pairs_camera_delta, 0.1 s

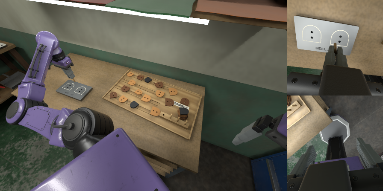R 254 130 241, 0 63 78, 64 59 -48, 94. L -438 -119 700, 2 63 77, 92 29 -26, 7. Base. Head 50 51. Camera 597, 0 -63 -78

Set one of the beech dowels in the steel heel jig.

R: position x=+0 y=+0 z=+0 rotation rx=-0.1 ry=+0.0 rz=+0.0 | L: position x=-63 y=-2 z=+34 rotation rx=-0.1 ry=-1.3 rz=+0.1 grip=-6 | base forward=+0 left=+0 turn_left=+0.0
